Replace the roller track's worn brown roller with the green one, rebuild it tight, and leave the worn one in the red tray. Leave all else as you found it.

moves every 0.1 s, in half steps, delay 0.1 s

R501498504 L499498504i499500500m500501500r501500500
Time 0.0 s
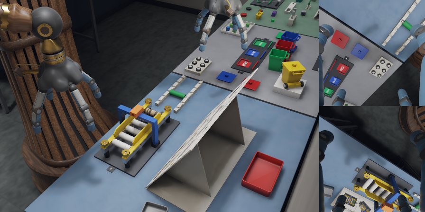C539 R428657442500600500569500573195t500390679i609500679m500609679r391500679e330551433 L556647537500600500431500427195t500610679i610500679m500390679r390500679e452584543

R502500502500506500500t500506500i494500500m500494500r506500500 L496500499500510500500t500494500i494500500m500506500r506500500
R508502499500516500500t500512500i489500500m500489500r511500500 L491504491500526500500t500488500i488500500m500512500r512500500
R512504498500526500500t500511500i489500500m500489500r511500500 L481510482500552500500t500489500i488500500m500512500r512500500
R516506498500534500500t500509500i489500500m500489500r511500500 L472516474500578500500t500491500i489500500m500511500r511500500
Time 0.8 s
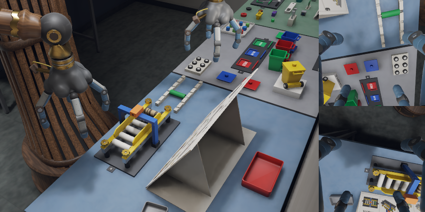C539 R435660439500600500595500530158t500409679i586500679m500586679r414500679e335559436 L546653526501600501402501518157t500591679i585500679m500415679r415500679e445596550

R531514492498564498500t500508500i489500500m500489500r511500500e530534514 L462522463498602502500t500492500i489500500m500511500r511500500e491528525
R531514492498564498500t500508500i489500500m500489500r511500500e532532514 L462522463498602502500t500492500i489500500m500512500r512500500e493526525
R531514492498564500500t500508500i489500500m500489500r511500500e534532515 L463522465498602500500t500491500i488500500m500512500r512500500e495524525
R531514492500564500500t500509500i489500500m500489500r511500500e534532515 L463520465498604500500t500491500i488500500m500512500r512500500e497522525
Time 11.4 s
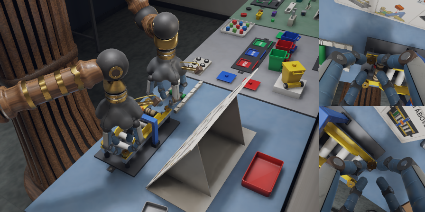C539 R469678426500600500446500416036t500472678i528500678m500528678r472500678e369618399 L504678480501600499543499410037t500528679i528500679m500472679r472500679e484644577

R479500525500502500500 L483500523502502502500e507496519 B514492505
R479500525 L483500523502504500500e507496519 B514493504
R479498523 L483498523e505498520 B514493504
R479498525500502502500 L485498522e503498518 B513493505
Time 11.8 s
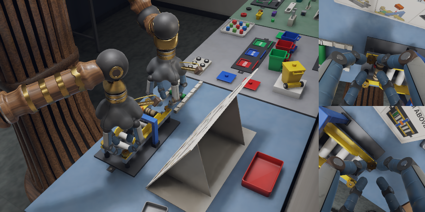C539 R469678426501600500446500416036t500472678i528500678m500528678r472500678e370620394 L504678480501600500542499409037t500528679i528500679m500472679r472500679e487644577

R481498523 L485500522500502502500e503498518 B512493505
R481498523500502500500 L483500521e502498516 B512493504
R481498523 L483498521e502498514 B512493503
R483498521 L484498518e500498514 B512493503
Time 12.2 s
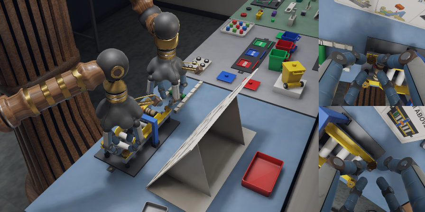C539 R469678426500600500446500416036t500472678i528500678m500528678r472500678e372621390 L504678480500600499543499410037t500528679i528500679m500472679r472500679e488643577

R483500521500502500500 L486500518500502500500 B511494504
R485500520 L486500518 B510494504
R485498520 L487498520 B510494503
R484498518500502502500 L486498518502502502500 B510495503
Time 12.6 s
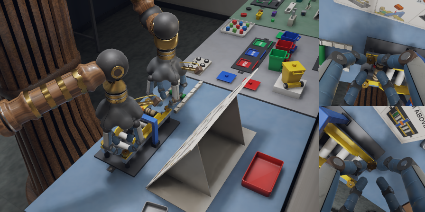C539 R469678426501600500446500416036t500472678i528500678m500528678r472500678e374622386 L504678480501600499543499410037t500528679i528500679m500472679r472500679e489644577

R486500516 L488500516 B509495503
R488500516 L490500516 B509495503
R486498516 L490498514 B509495503
R486498516 L490498514500502500500 B508496503
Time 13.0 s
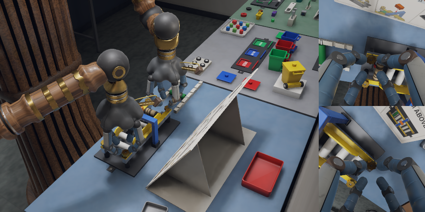C539 R469678426500600500446500416036t500472678i528500678m500528678r472500678e376624383 L504678479500600500543500410037t500528679i528500679m500472679r472500679e490643576

R488498514500502500500 L490500514 B507496502
R490498514 L492500513 B506496502
R490498512 L492498511 B506497502
R491500509 L491498509 B505497502
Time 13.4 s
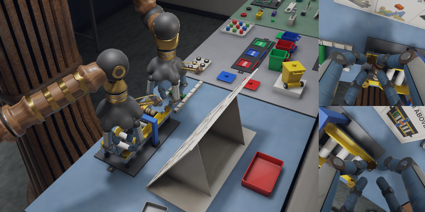C539 R469678426500600500446500416036t500472678i528500678m500528678r472500678e377625381 L504678480500600500543500410037t500528679i528500679m500472679r472500679e491643577

R493500509 L495500509 B505497501
R493498509 L495500507500502500500 B504498501
R493498507 L493498505 B503498501
R495498507 L495498507 B503498501
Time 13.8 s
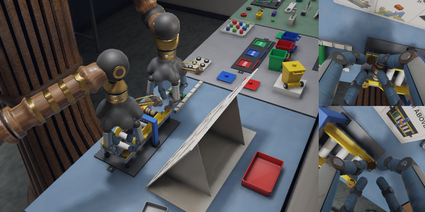C539 R469678426500600500446500416036t500472678i528500678m500528678r472500678e377625380 L504678479500600500542500409037t500528679i528500679m500472679r472500679e492643577

R495498505e501498496 L495498507
R497500505e503496495 B502499501
L499500504
hold
